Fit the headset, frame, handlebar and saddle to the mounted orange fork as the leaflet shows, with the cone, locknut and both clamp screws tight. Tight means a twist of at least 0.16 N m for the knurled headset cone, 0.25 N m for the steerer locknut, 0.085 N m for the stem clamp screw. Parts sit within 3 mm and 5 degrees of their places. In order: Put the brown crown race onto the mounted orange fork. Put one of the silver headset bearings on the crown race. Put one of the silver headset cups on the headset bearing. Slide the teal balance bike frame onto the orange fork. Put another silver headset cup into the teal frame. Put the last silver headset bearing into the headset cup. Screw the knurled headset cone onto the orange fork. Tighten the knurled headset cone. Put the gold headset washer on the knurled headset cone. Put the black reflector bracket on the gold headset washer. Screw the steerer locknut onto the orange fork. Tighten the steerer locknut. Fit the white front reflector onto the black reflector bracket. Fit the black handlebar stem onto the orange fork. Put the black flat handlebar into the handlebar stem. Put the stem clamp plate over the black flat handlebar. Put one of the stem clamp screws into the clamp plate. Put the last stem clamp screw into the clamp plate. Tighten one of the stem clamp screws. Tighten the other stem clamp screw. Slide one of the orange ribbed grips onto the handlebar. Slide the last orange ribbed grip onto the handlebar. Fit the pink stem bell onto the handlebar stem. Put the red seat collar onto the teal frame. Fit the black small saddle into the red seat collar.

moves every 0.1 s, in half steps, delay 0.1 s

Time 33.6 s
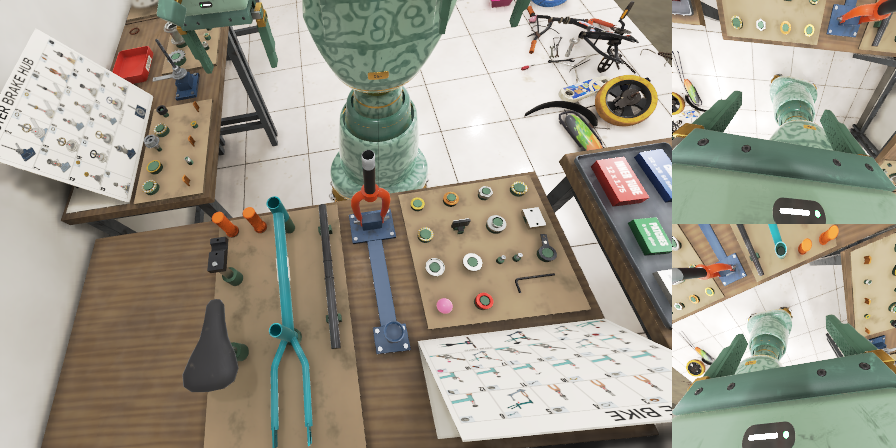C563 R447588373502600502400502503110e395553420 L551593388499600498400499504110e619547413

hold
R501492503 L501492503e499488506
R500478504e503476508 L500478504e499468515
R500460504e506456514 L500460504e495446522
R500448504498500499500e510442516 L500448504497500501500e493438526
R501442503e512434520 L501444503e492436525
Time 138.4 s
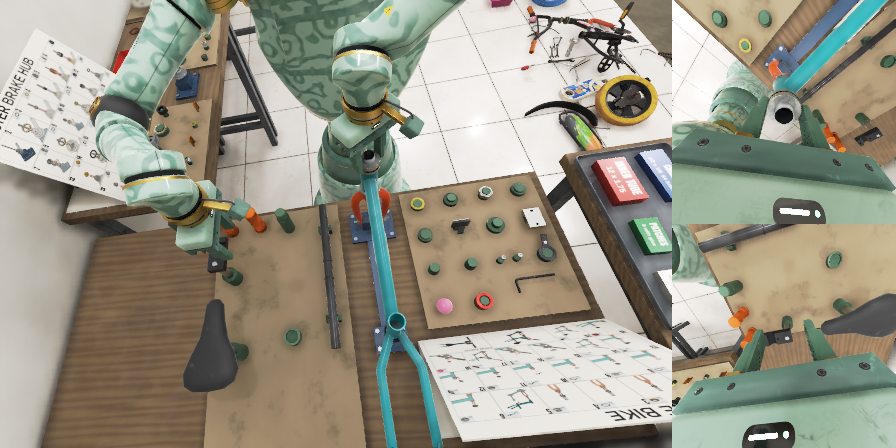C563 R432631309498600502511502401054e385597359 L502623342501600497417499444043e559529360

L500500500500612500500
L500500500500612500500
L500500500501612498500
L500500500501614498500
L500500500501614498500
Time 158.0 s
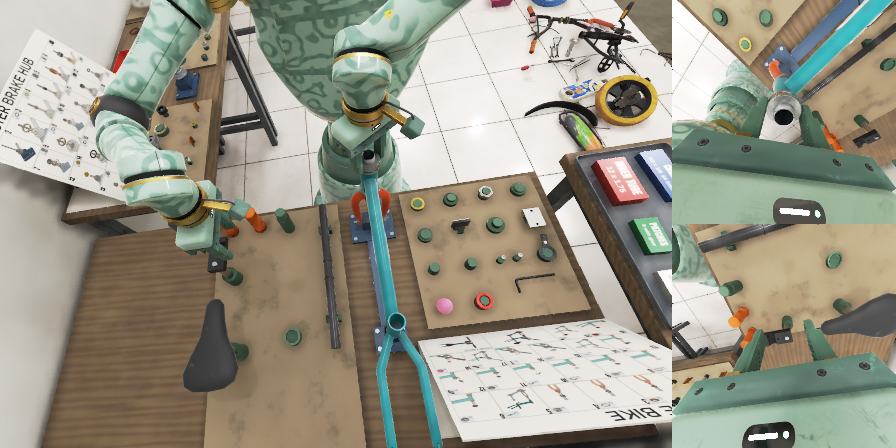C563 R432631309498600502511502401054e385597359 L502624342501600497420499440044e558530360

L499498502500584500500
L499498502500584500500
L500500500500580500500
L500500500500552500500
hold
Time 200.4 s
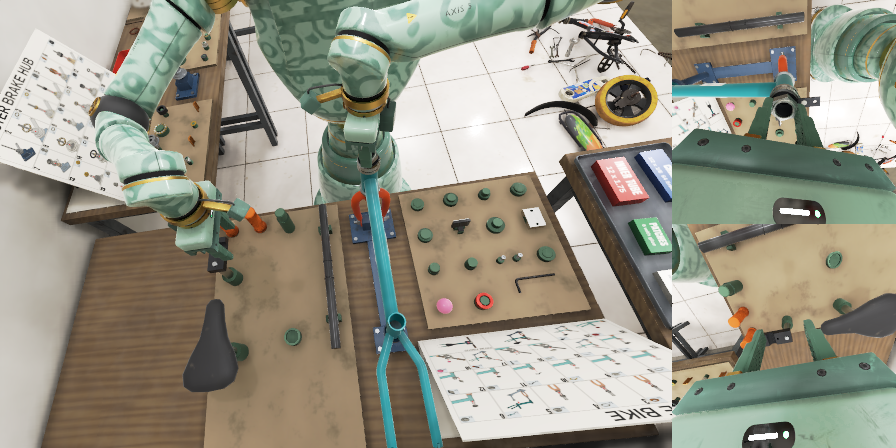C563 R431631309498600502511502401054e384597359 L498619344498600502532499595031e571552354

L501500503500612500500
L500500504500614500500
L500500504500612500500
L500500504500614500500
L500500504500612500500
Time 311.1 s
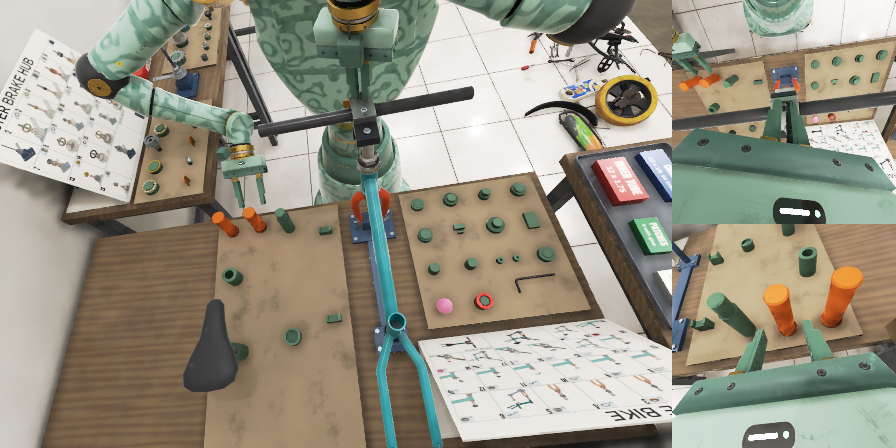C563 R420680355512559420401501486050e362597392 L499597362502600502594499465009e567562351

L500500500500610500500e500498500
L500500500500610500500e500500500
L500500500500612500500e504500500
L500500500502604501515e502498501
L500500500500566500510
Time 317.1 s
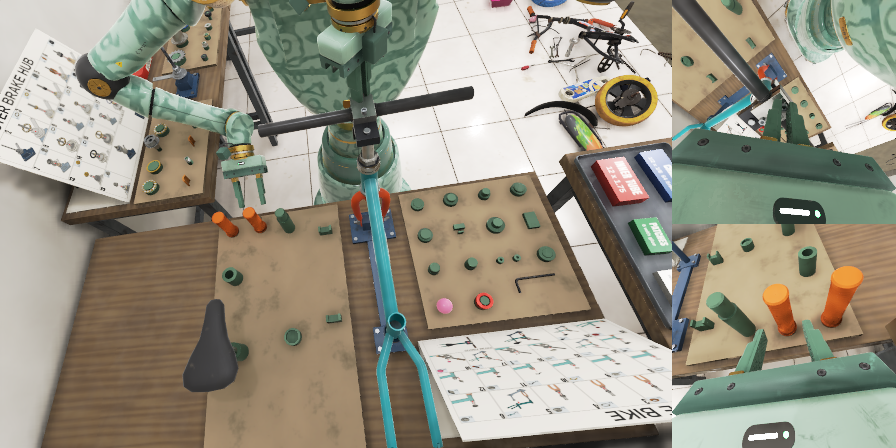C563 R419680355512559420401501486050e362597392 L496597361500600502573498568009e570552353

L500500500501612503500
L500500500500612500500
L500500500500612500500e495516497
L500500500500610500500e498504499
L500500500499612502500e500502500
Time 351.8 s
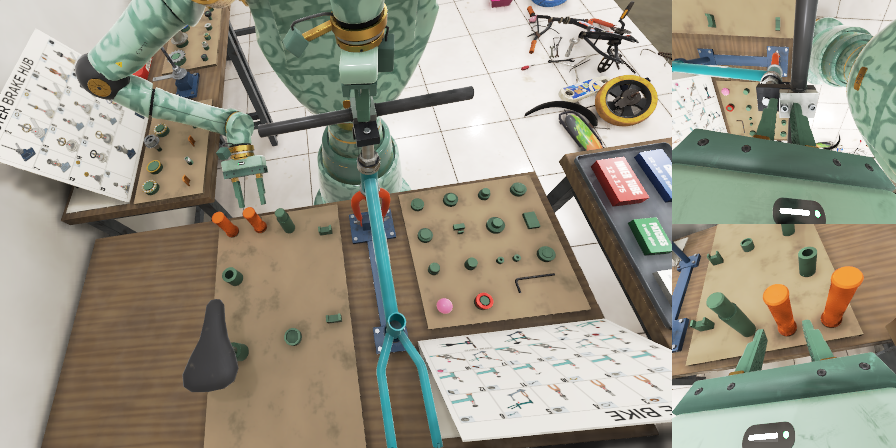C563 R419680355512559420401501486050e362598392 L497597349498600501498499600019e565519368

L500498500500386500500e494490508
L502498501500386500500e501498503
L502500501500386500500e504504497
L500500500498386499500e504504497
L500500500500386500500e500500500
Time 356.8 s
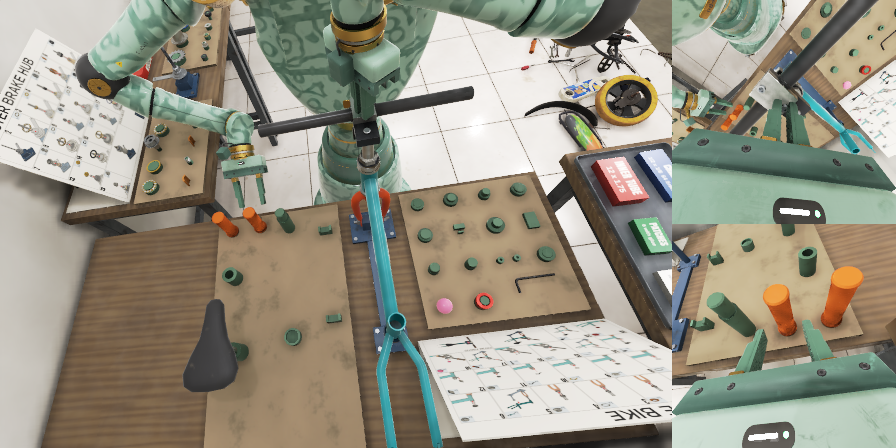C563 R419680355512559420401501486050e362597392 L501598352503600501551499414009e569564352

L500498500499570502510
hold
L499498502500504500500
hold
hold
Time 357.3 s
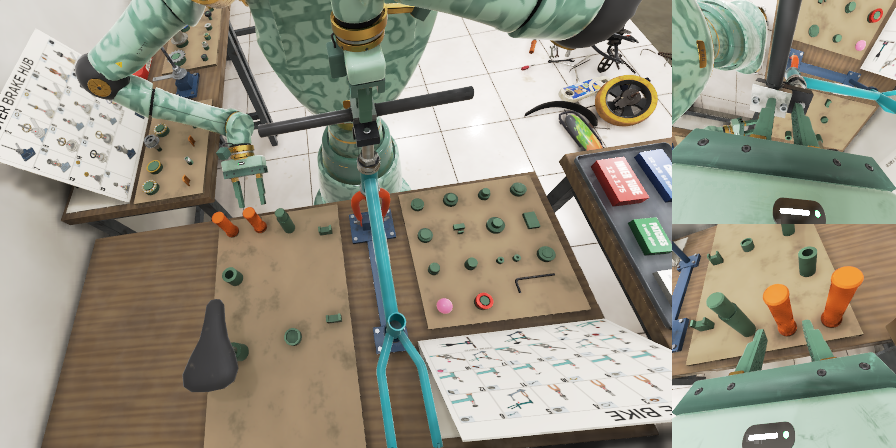C563 R419680355512559420401501486050e362598392 L502597351502600500512499401022e569564351

L502500501500492500500
L502500501500454500500
L502500501500412500500
L499498502500390500500
L499498502500388500500
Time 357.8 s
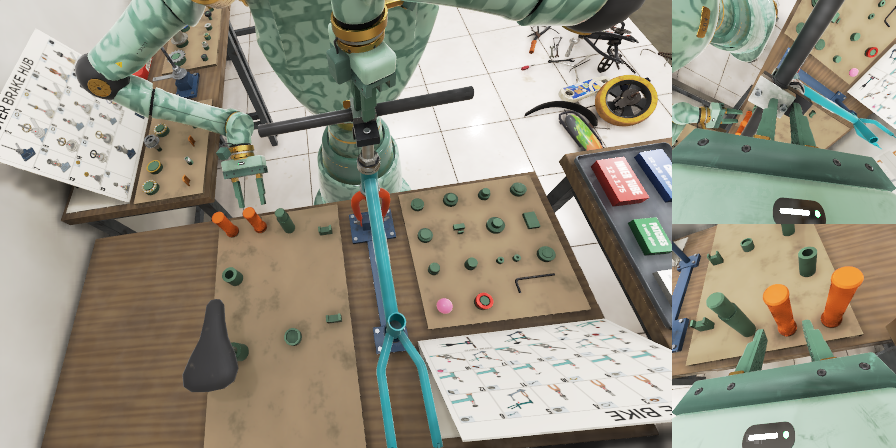C563 R419680355512559420401501486050e362598392 L501598352502600501553499415019e570560352

L500498500500388500500
L502498501500386500500
L502498501500386500500
L500498500500386500500
L500498500500388500500
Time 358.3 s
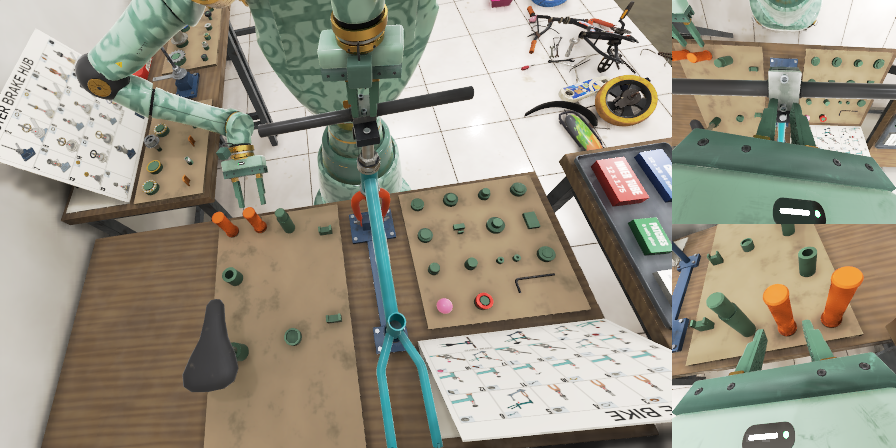C563 R419680355512559420401501486050e362598392 L499598352501600502600499501019e572545356

L499500502500386500500
L499498502500386500500
L499498502500386500500
L502498501501386498500
L502498501501386498500
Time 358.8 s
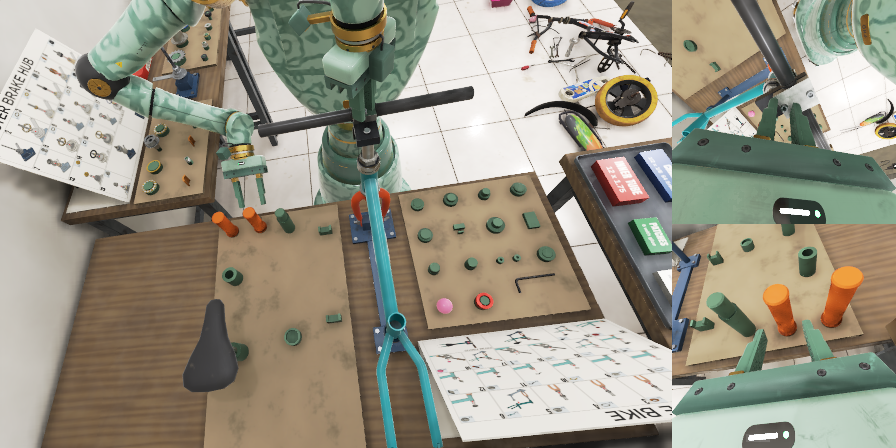C563 R419680355512559420401501486050e362598392 L497598351499600502550499586019e570531362

L500498500500386500500
L499498502500388500500
L499498502500386500500
L500498500500388500500e479464527
L502498501500388500500e490482515
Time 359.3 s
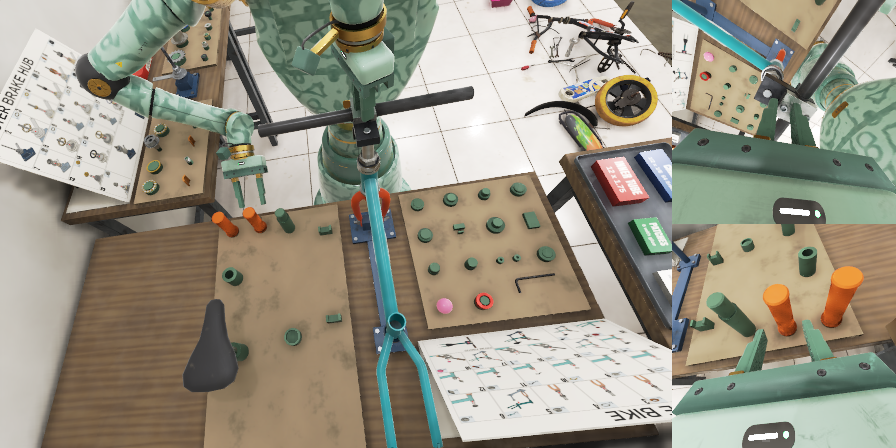C563 R419680355512559420401501486050e362598392 L498597348498600500451499587019e564518370

L502500501500386500500e499498502
L502500501500388500500e502504496
L500500500500388500500e501502498
L499500502500386500500e497498501
L499500502500386500500e496496503
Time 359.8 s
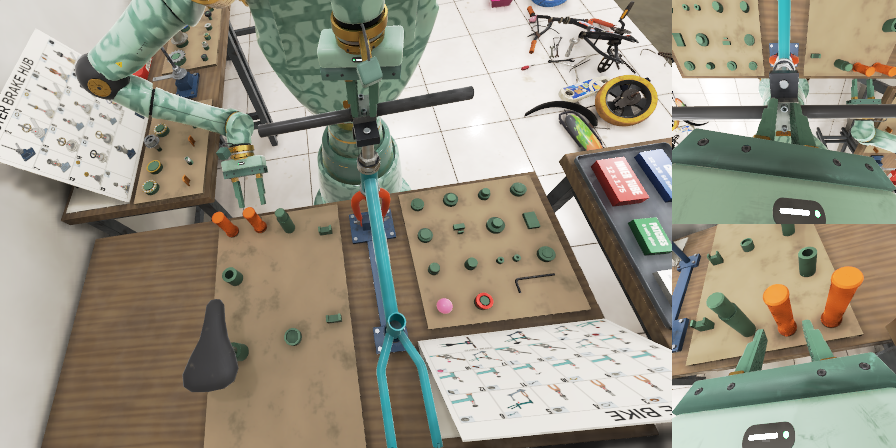C563 R419680355512559420401501486050e362598392 L500598348499600498400499502019e563516371

L502498501500386500500e501502498
L502498501500394500500e498498504
L500498500500434500500
L499500502500474500500
L499498502500496500500
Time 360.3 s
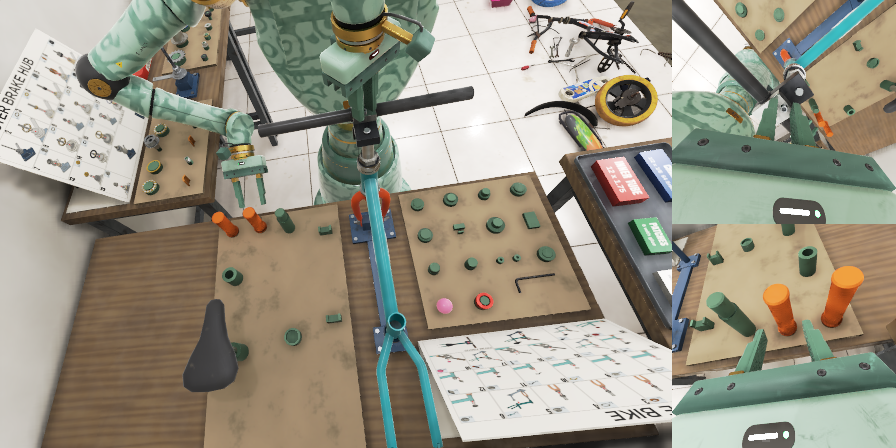C563 R419680355512559420401501486050e362598392 L502597349501600498430499429019e562515372

hold
L500500500500500500481
L500500500
hold
hold
L500500500500508500500
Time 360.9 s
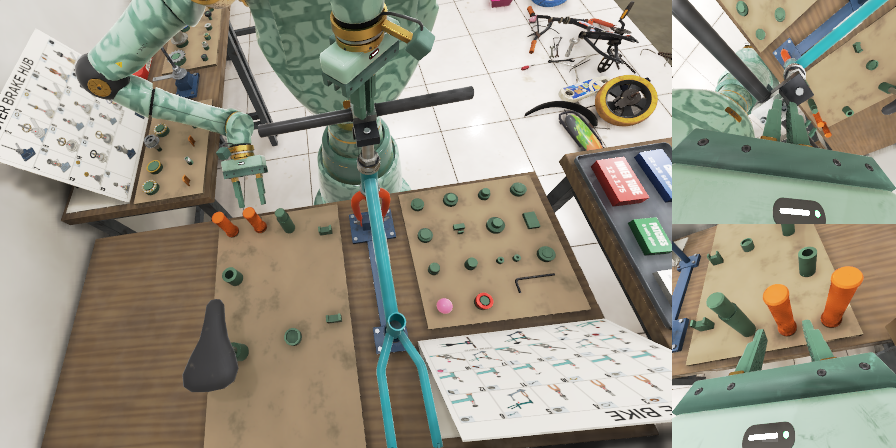C563 R419680355512559420401501486050e362598392 L502597349501600498430499428009e562514373

L500500500500546500500
L500500500500588500500
L500500500500610500500
L500500500500614500500
L500500500499614502500
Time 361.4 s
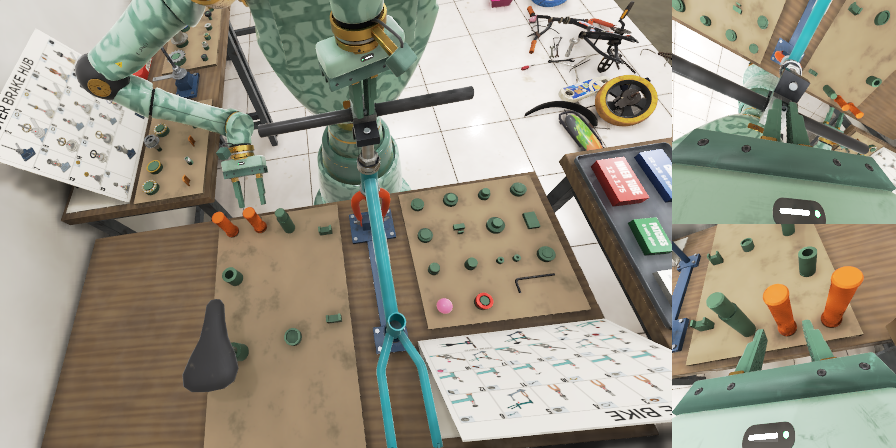C563 R419680355512559420401501486050e362598392 L501598348500600498404500473009e566521368

L500500500501614503500
L500500500502614501500
L500500500500612500500
L500500500499612502500
L500500500499612502500
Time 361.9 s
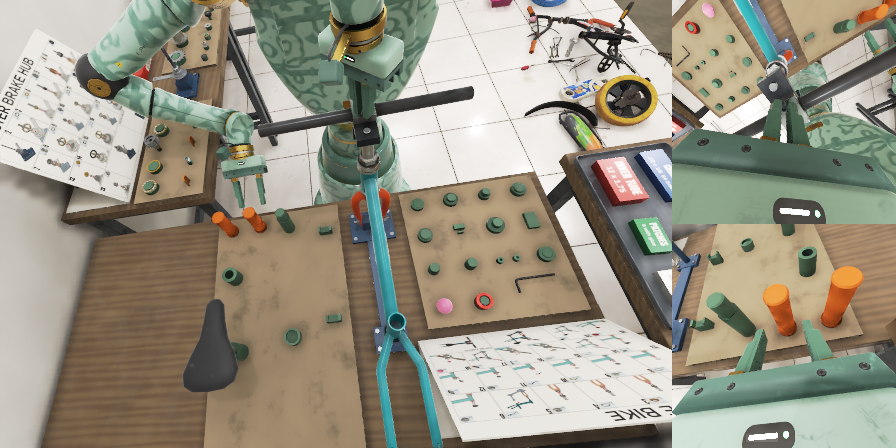C563 R419680355512559420401501486050e362598392 L498598348498600500428499569009e571535360

L500500500500612500500
Re501500498 L500500500500614500500e501560480
L500500500499614502500
L500500500499614502500
L500500500500614500500
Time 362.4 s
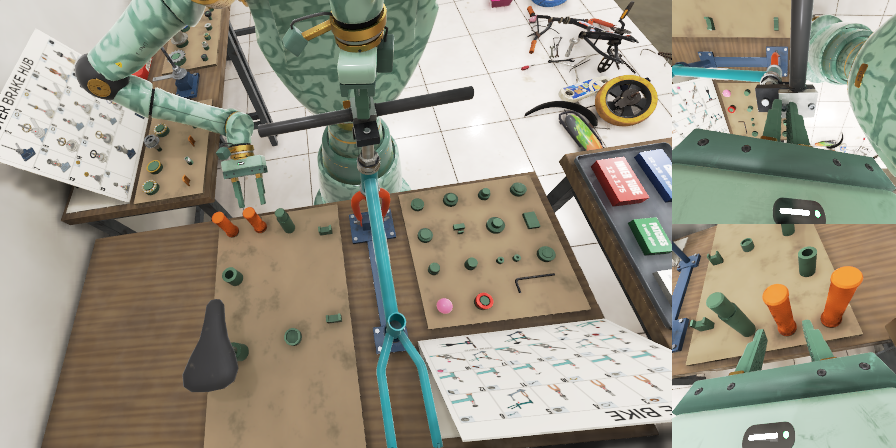C563 R419680355512559420401501486050e362597392 L497598350498600502522499598009e572549355

L500500500500612500500e489556487
L500500500499612502500
L500500500499612502500
L500500500499614502500e491530495
L500500500499612502500e496514498
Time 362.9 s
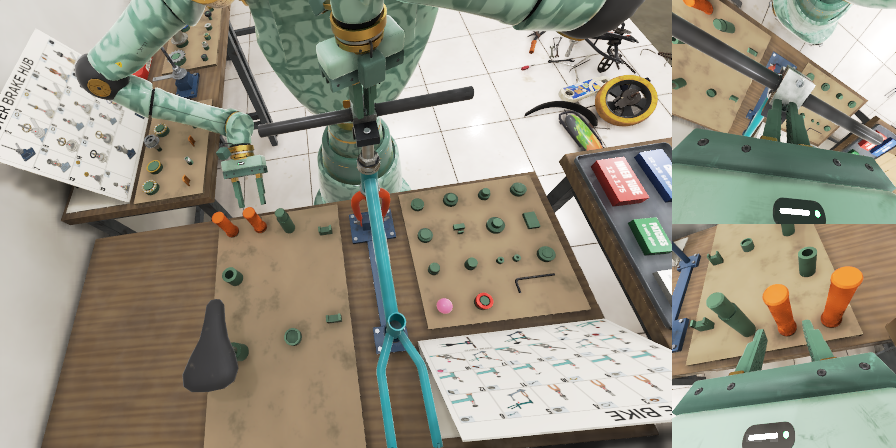C563 R419680355512559420401501486050e362597392 L498598352500600503595499530009e569562352

L500500500499612502500e500502500
L500500500500614500500e502496501
L500500500500614500500e502496501
L500500500500612500500e500500500
L500500500500614500500e498502499
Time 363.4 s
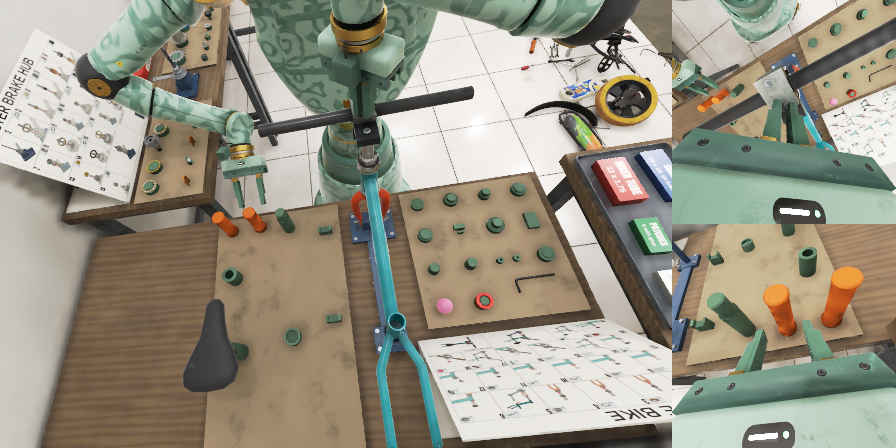C563 R419680355512559420401501486050e362597392 L501598352502600501576499435009e569563352

L500500500500604500514e498504499
L500500500500568500510
L500500500502520501500
L499500502502458501500
L502500501500412500500
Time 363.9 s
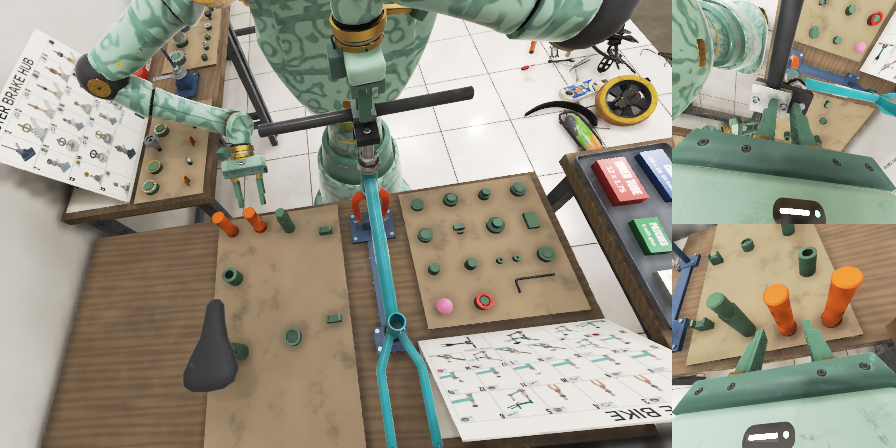C563 R419680355512559420401501486050e362597392 L502598351502600500515500401019e569564351

L502498501498390499500
L499498502500386500500
L498498504500386500500
L501498503500388500500
L502498501500386500500
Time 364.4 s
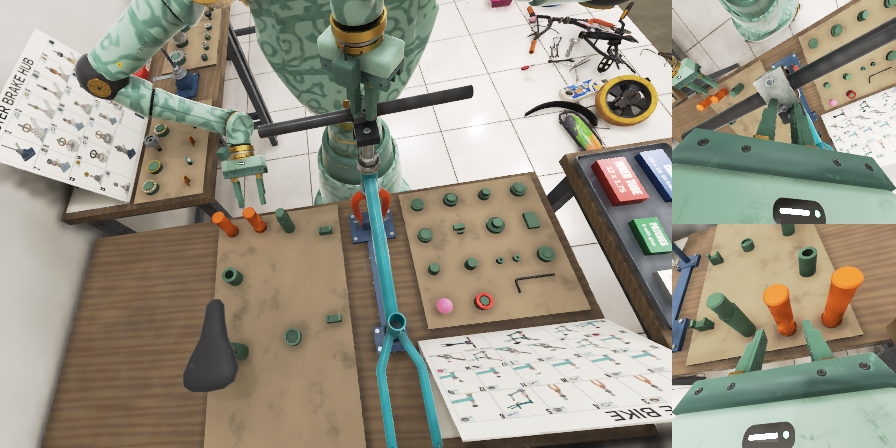C563 R419680355512559420401501486050e362597392 L500598352502600502588499452019e571551354

L502498501500386500500
L500498500500386500500
L499498502500386500500
L499500502500386500500
L501500503500386500500
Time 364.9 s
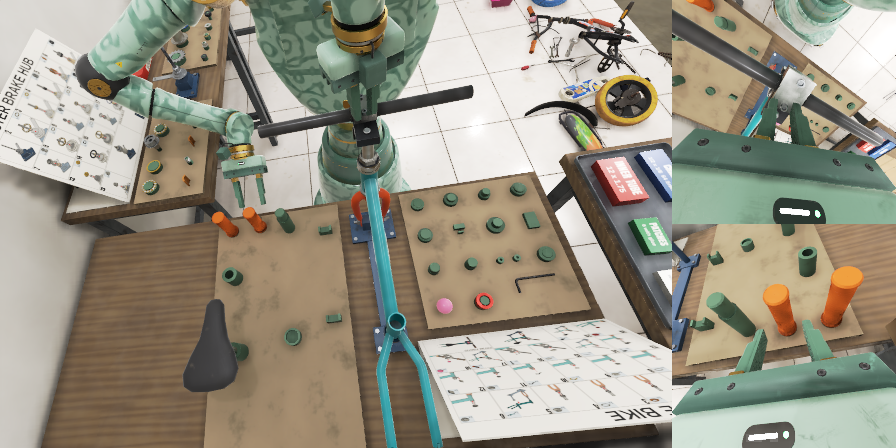C563 R419680355512559420401501486050e362597392 L498598352499600503586499552019e571537359

L502498501501388498500
L502498501501390498500
L500498500500386500500
L500500500500386500500
L500498500500386500500
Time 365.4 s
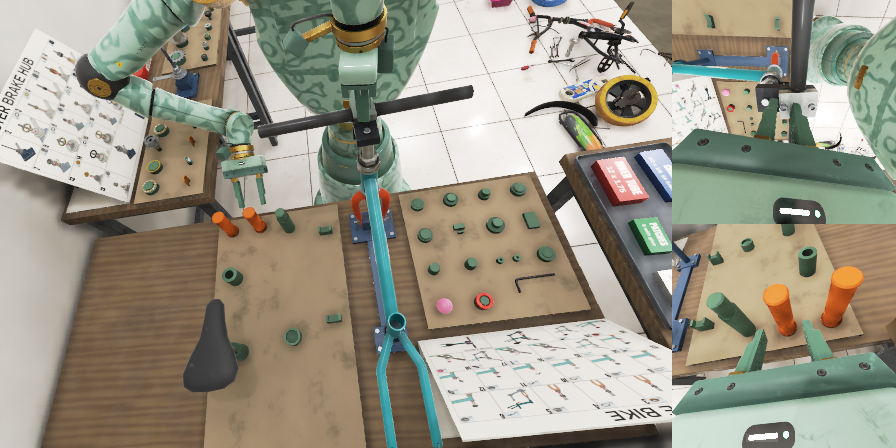C563 R419680355512559420401501486050e362597392 L497598350498600501500499600019e567523366

L500498500500386500500
L500498500500388500500e486476518
L499498502500388500500e499498502
L502500501500388500500e504504497
L502500501500388500500e500500500
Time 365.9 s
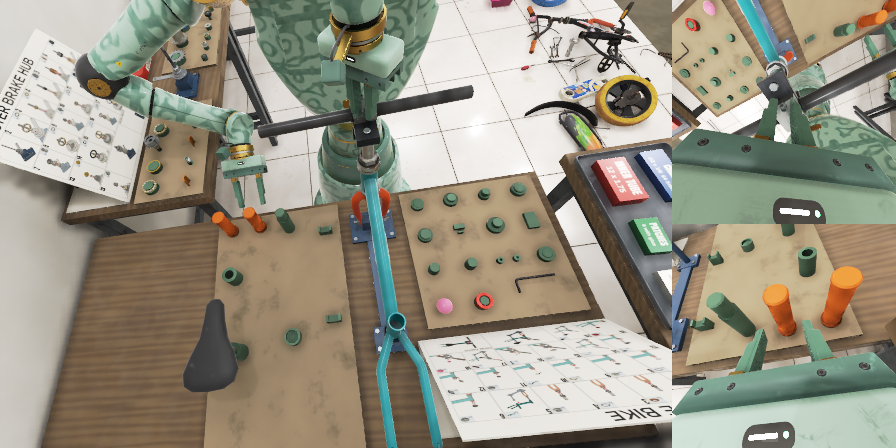C563 R419680355512559420401501486050e362597392 L499598348498600499414499550019e563515371

L499500502500384500500e497498501
L499500502500386500500e498502499
L502500501500386500500e499500502
L503500499500396500500
L500500500500432500500
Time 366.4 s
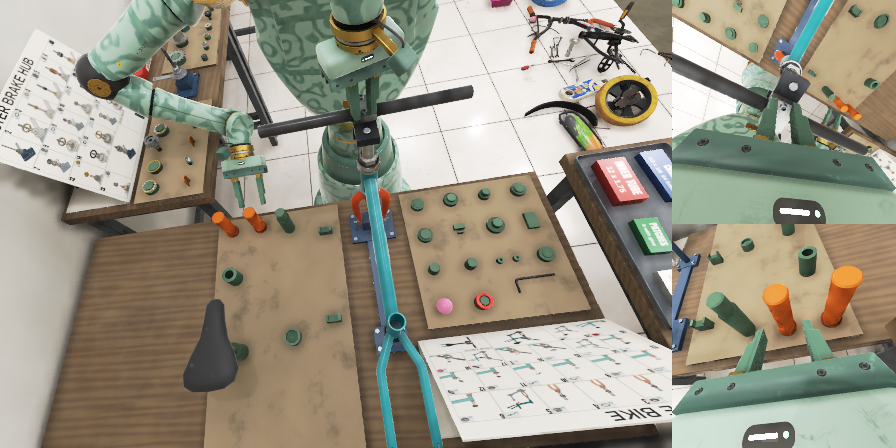C563 R419680355512559420401501486050e362598392 L501598348500600498412499452019e563515372

L500498500500474500500
hold
L502500501500500500500
hold
hold
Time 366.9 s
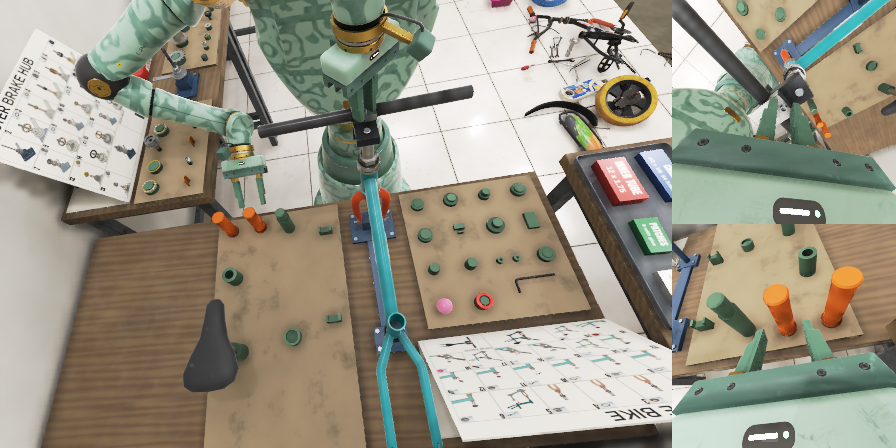C563 R419680355512559420401501486050e362598392 L502598349501600498431499428019e561513374

L500498500500500500481
hold
L500500500
hold
L500500500500508500500
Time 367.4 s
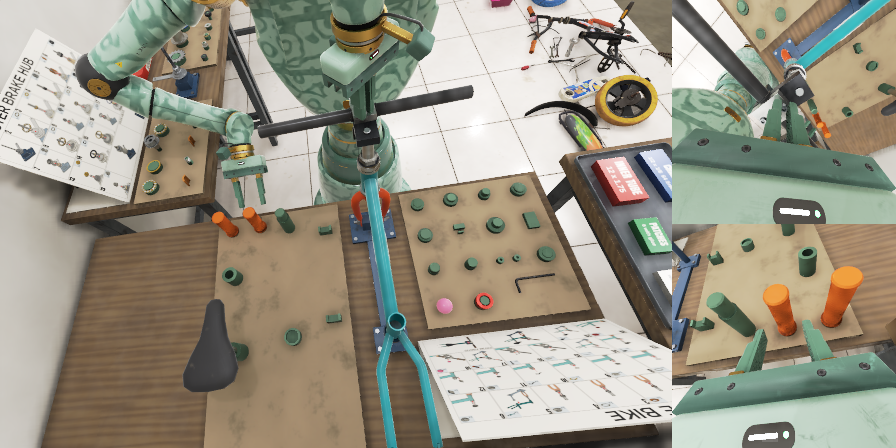C563 R419680355512559420401501486050e362598392 L502598349501600498431499428009e561513374

L500500500500546500500
L500500500500588500500
L500500500500608500500
L500500500499614502500
L500500500501614503500
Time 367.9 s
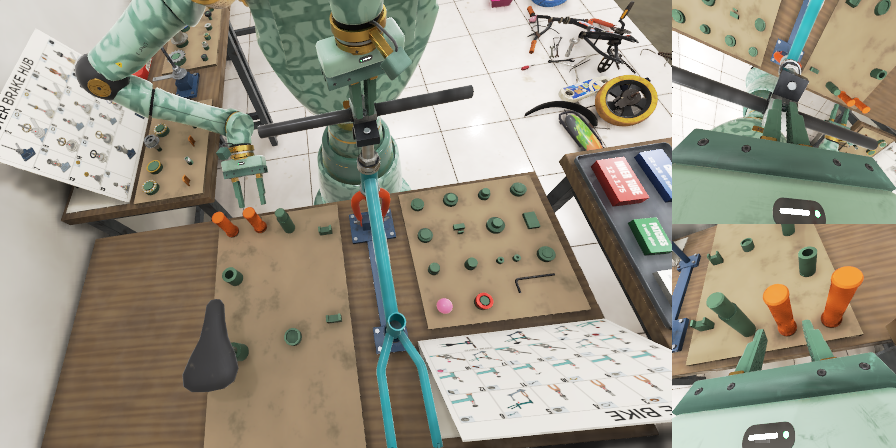C563 R419680355512559420401501486050e362598392 L500598348500600498402500482009e565519369

L500498500502612501500
L500498500500612500500
L500498500499612502500
L500498500499612502500
L500498500501614503500
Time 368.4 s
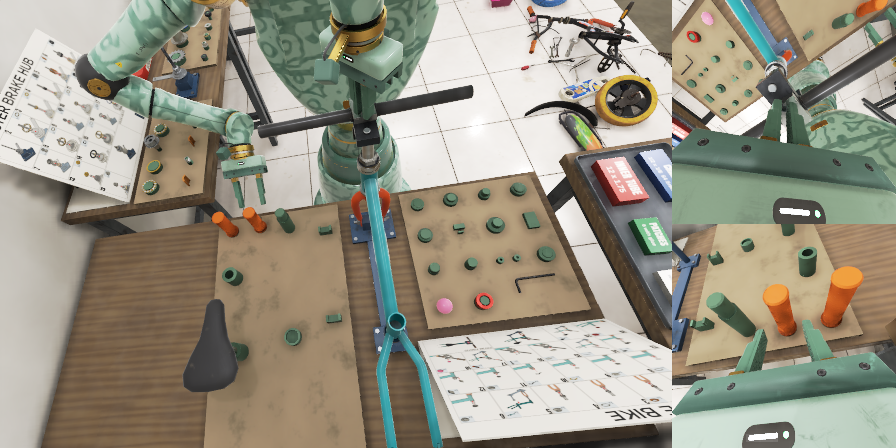C563 R419680355512559420401501486050e362597392 L498598348498600499434499575009e570533361

L500498500502610501500
L500498500500612500500
L500498500499614502500e499558481
L500498500499612502500
L500498500499610502500
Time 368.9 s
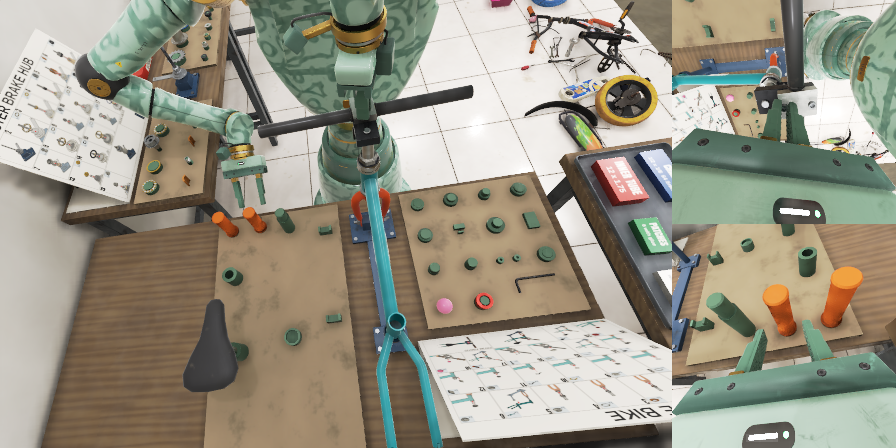C563 R419680355512559420401501486050e362597392 L497598350498600502530498595009e572547355

L500498500499612502500e493552487
L500498500499612502500
L500498500499614502500e488556489
L500498500499614502500e490544493
L500498500499612502500e495522497
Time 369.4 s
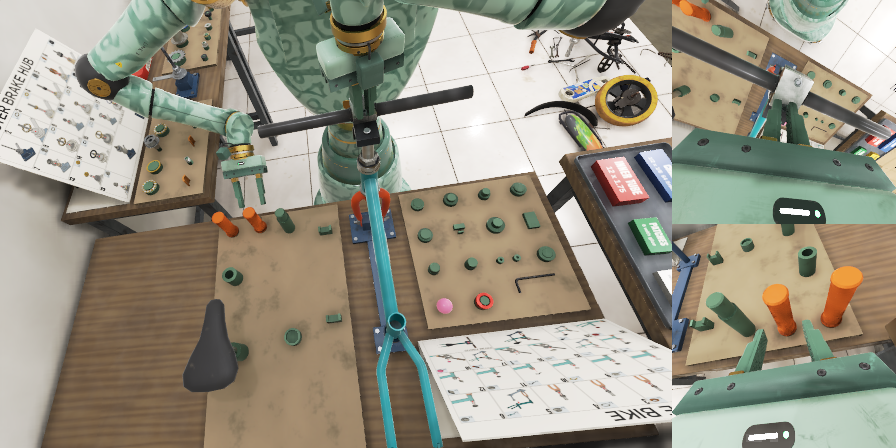C563 R419680355512559420401501486050e362597392 L498598352501600503597499524009e570561352

L500498500499612502500e498506499
L500498500499612502500e500502500
L500498500500612500500e500500500
L500498500500612500500e500500500
L500498500499614502500e500502500
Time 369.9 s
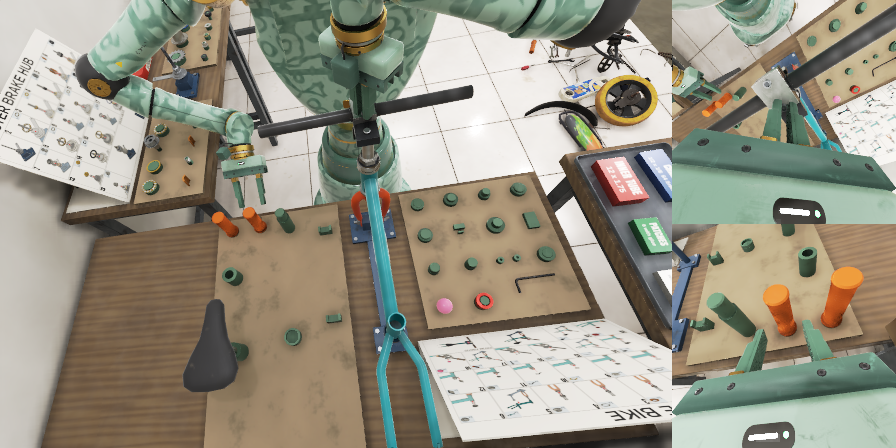C563 R419680355512559420401501486050e362597392 L501598352502600502571499429009e569564352

L500498500499604502514e500502500
L500498500500566500510
L499498502500526500500
hold
L501500503500492500500
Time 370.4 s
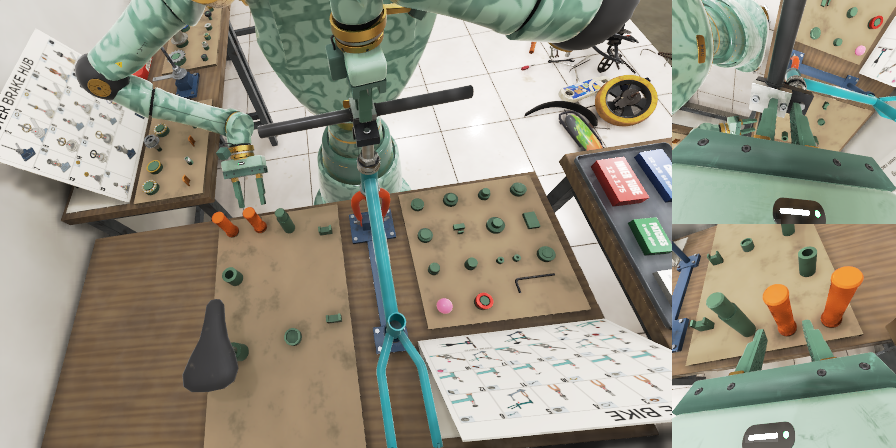C563 R419680355512559420401501486050e362597392 L502598351502600500517499402019e569565351

L502500501500454500500
L502500501500412500500
L501498503500390500500
L499498502500386500500
L500498500500386500500
